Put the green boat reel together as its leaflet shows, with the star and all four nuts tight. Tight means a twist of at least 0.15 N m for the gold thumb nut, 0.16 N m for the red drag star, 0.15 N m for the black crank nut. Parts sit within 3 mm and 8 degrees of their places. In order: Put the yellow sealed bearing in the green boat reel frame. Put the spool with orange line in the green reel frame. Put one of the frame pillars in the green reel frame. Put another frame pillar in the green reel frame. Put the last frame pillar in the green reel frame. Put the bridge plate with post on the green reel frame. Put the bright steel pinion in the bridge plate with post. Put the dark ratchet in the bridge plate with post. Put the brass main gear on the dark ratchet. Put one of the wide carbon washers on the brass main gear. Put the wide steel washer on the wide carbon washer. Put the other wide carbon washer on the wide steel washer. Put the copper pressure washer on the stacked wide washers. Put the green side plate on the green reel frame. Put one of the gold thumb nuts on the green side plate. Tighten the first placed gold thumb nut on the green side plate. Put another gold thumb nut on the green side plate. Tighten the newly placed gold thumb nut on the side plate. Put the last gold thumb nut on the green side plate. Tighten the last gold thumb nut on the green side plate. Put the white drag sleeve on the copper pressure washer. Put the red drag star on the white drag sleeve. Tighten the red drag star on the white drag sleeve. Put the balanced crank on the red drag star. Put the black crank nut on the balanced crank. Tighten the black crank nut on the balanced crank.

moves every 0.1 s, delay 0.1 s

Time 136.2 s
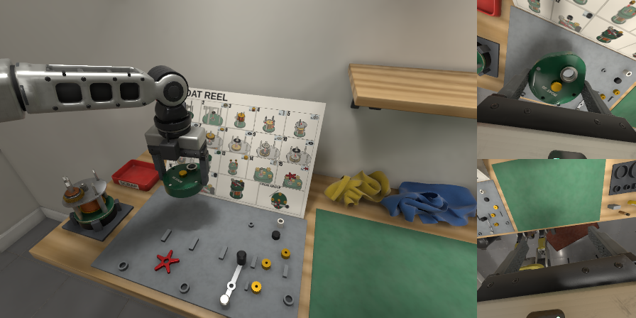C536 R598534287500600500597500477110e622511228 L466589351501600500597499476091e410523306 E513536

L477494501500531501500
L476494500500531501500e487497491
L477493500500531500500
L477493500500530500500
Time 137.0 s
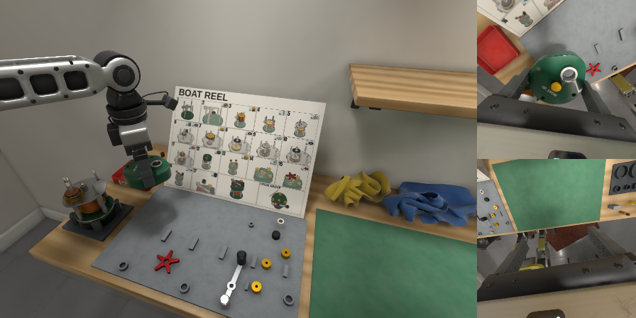C536 R598534287500600500597500477110e622511227 L446583351501600500537500407091e397524298 E513536

L478494500500531501500e490499490
L478493499500531501500e491498491
L477493500500531500500e490501490
L476494501500530500500e490501489
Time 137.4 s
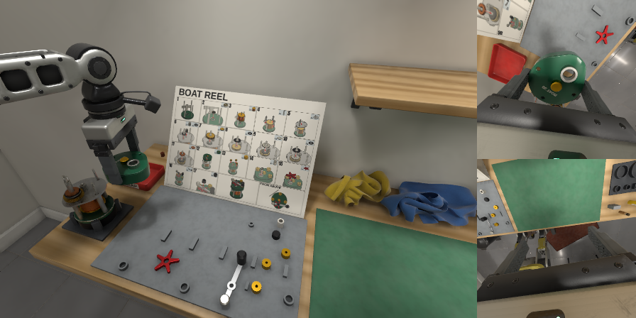C536 R598534287500600500597500477110e622511227 L436580351500600500491500400091e392525293 E513536

L477493501500530500500e491502490
L478493500500531500500e492501491
L477494500500531500500e492500490
L477493500500531500500
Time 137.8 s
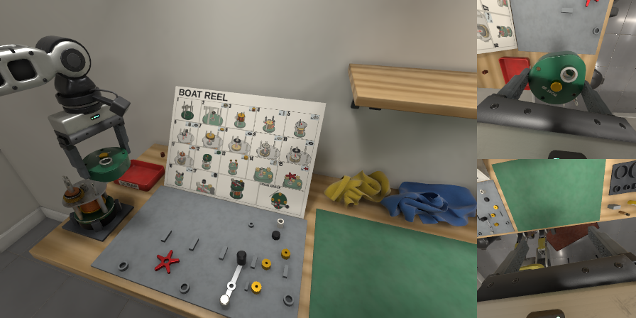C536 R598534287500600500597500477110e622511227 L427578351500600500452500412091e388525289 E513536

L477493500500531500500
L477493500501531500500
L477494500501531500500
L478496500500530501500
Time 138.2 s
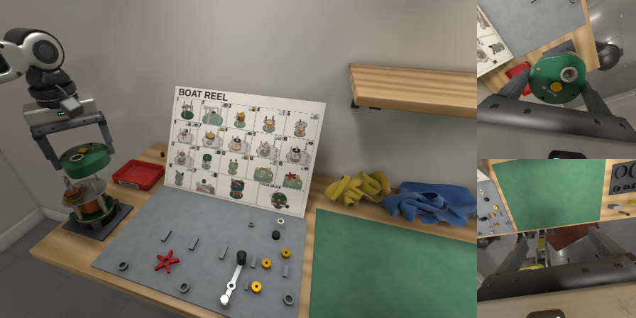C536 R598534287500600500597500477110e622511227 L415575351501600500414501449091e385526286 E513536

L483506501500524501500
L488517500500516500500
L494521499500508500500
L498520499
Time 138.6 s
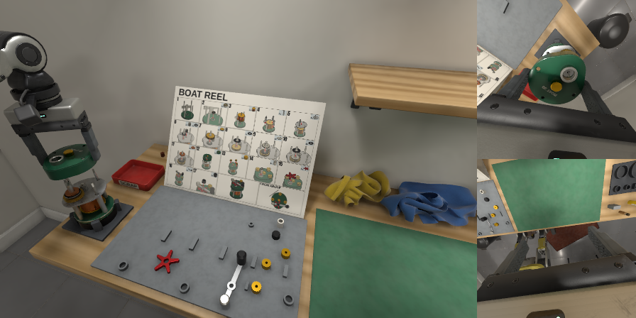C536 R598534287500600500597500477110e622511227 L407577351500600500401500483091e384528283 E513536

L500518499
L501516500
L501510500
hold
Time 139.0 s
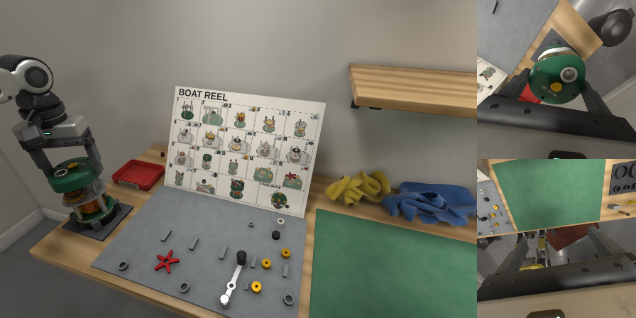C536 R598534287500600500597500477110e622511227 L407586351500600500401500485091e383530283 E513536

hold
hold
L500501500
L500503501e501497501
L500505501
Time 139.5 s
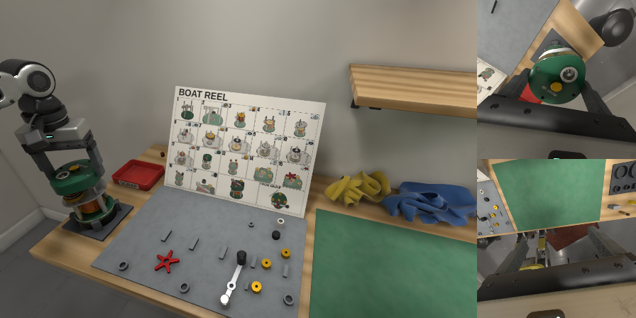C536 R598534287500600500597500477110e622511227 L407587351500600500401500485091e383530283 E513536

L500505500
L499505500
L500505500
L500505500
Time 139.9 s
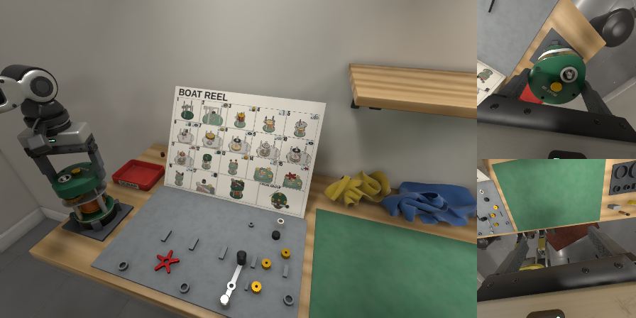C536 R598534287500600500597500477110e622511227 L407589351500600500401500485091e383530283 E513536

L500505500
L500505500
L500505500
L500505500
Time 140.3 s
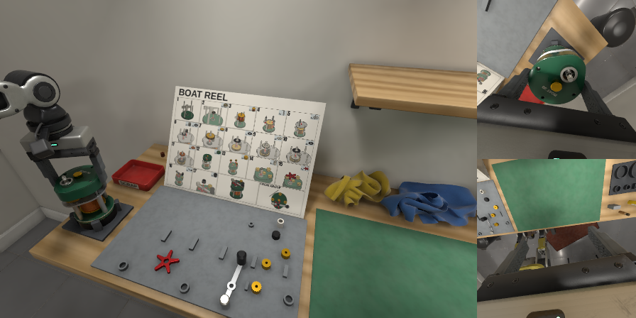C536 R598534287500600500597500477110e622511227 L407592351500600500401500485091e383531283 E513536

L500505500
L499505500
L499506500
hold
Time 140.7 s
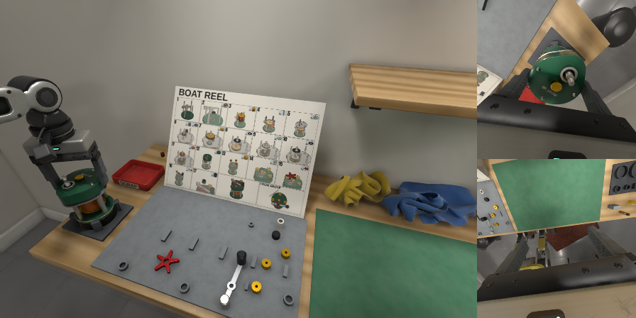C536 R598534287500600500597500477110e622511227 L407594351500600500401500485091e383531283 E513536

L499502500
hold
hold
L499501500500500500514
L499501500500500500509
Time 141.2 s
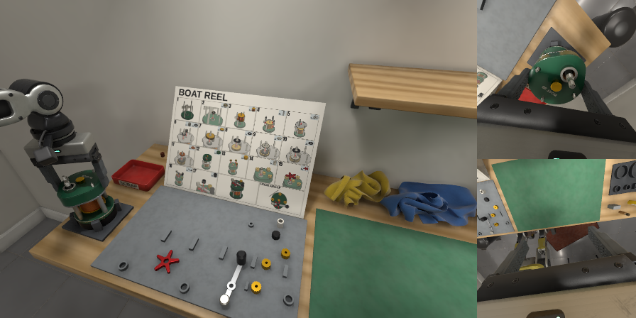C536 R598534287500600500597500477110e622511228 L407595351500600500401500485091e383532284 E513536

hold
hold
L500492500
L500478500
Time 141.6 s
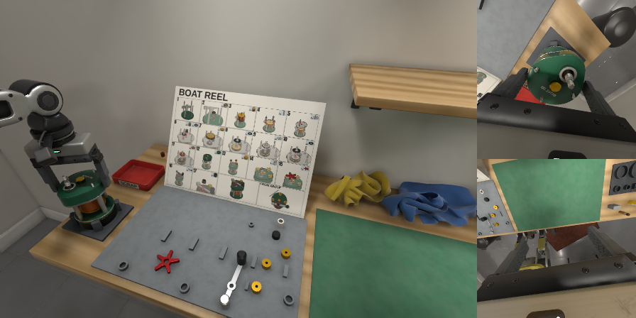C536 R598534287500600500597500477110e622511227 L407595351500600500401500485100e383532284 E513536

L501464500
L503455499500499500500
L514460497499491500500
L531477493499480500500e505489505
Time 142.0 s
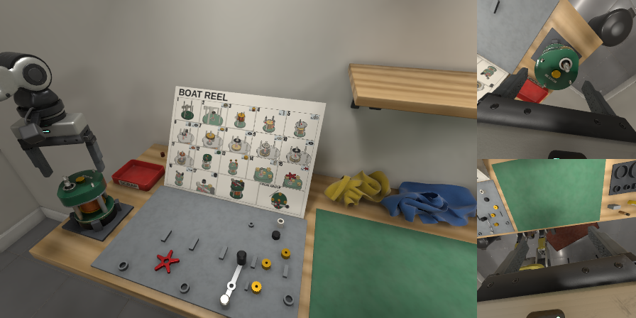C536 R598534287500600500597500477110e622511227 L407584351500600501401500485100e383529283 E513536

L544495490500473500460
L548508488500470500460
L548514488499468500460
L548516489499468499470
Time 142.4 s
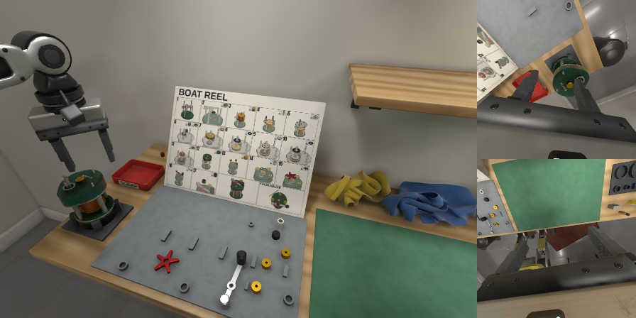C536 R598533287500600500597500477110e622511228 L424577347500600501413500450060e386526286 E513536

L549516489500468499500e514497516
L548515489500468500500e517496518
L548514489500468500500e520498520
L549514489500468500500e523498521
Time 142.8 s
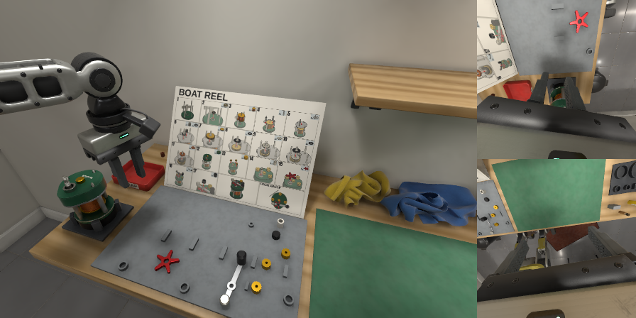C536 R598533287500600500597500477110e622511228 L443583343500600500442500419030e392525293 E513536

L549514489500468499500e526497521
L549515488500468499500
L549515488500468500500
L548515489500468500500
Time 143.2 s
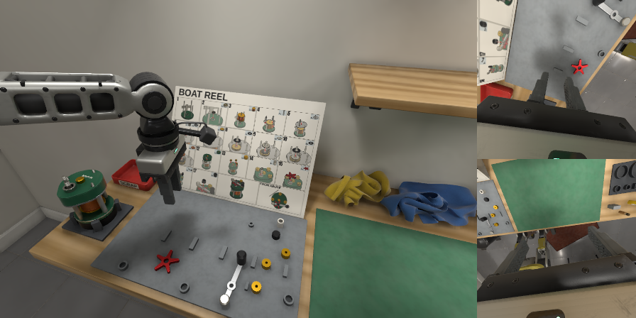C536 R598534287500600500597500477110e622511228 L467590337500600500493500400030e404524303 E513536

L548516489500468499500
L548515489500468499500e541502517
L548515489500468499500e544503515
L549514489500468499500e544505512
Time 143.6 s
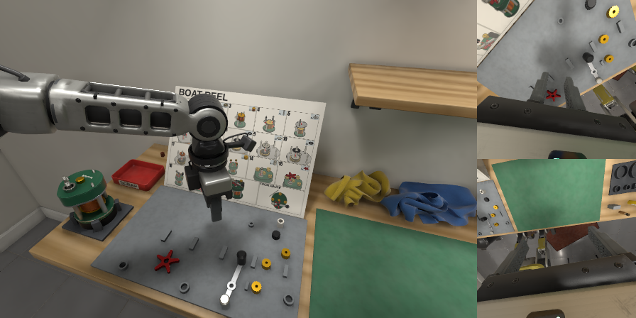C536 R598533287500600500597500477110e622511227 L488597332500600500540500408030e421526311 E513536

L549514488500468500500e545507509
L549514488500468500500e547508506
L547517489500469499500e546511503
L544519490500471499500e543511499
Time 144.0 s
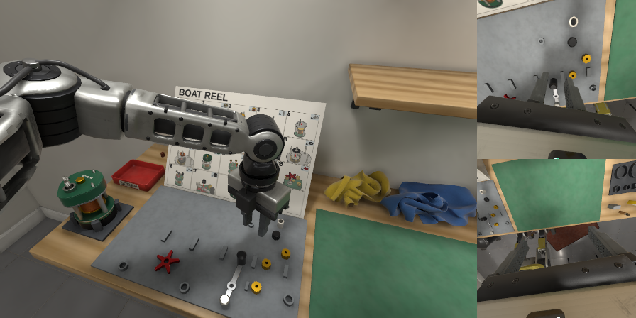C536 R598534287500600500597500477110e622511227 L510603326500600500578500438030e442529316 E513536

Re500502500 L533521492500478500500e534514498
L518523496500488500500e519515499
L507519498501495499500
L501511499
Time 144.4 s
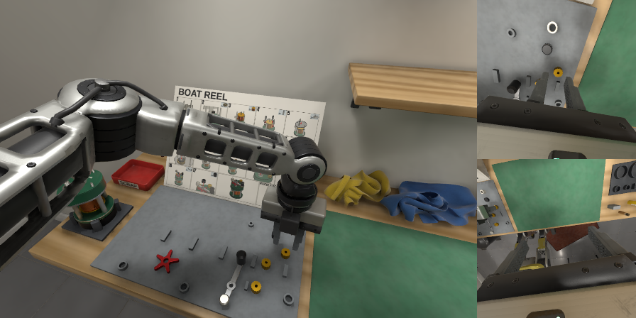C536 R598533287500600500597500477110e622511228 L524611323499600499594500465030e457534315 E513536

hold
hold
hold
L500506500
L500512500
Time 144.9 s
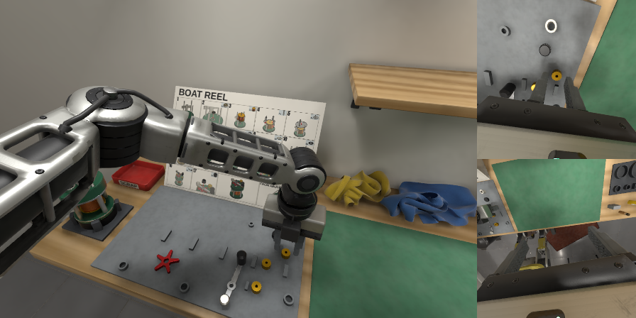C536 R598533287500600500597500477110e622511228 L525615323500600500595500468030e457536315 E513536

L500513500
L500510500
L500506500
hold
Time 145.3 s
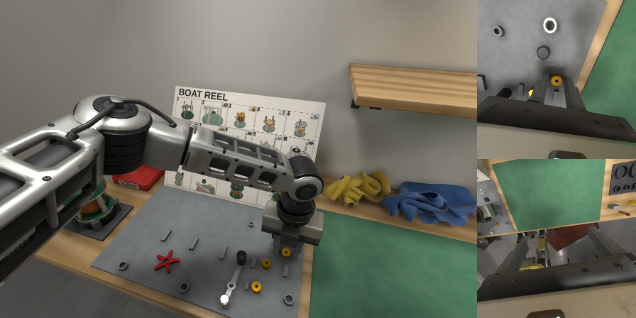C536 R598533287500600500597500477110e622511228 L525620323500600500595500468030e458539315 E513536

hold
L500500500500500500470
hold
hold
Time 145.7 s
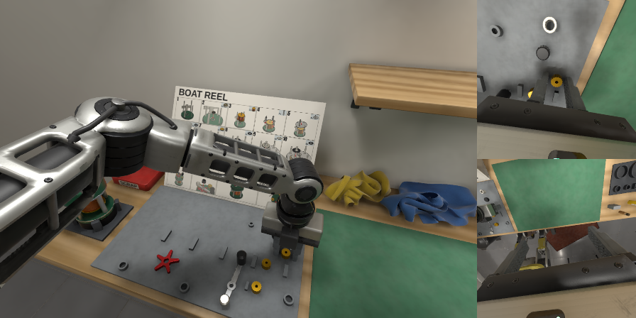C536 R598533287500600500597500477110e622511228 L525621323500600500595500468019e458539315 E513536

hold
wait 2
L500485500
L500469500
L499458500
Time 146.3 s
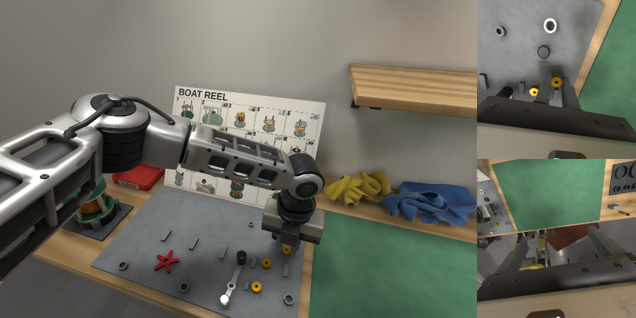C536 R598534287500600500597500477110e622511227 L525616323500600500595500468019e458538315 E513536

L500452500e495473500
L500449500e496472499
L499450500e496474498
L495452501499497500500e492474497
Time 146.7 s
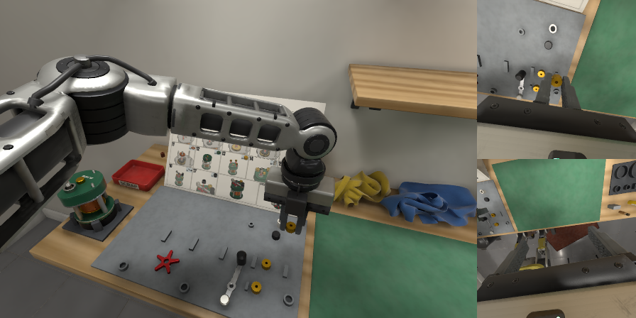C536 R598534287500600500597500477110e622511228 L525595323500600500595500468019e455527315 E513536

L488455503499493500500
L472468507500484500500
L457483510500475500500
L449494512499470500500e454494496
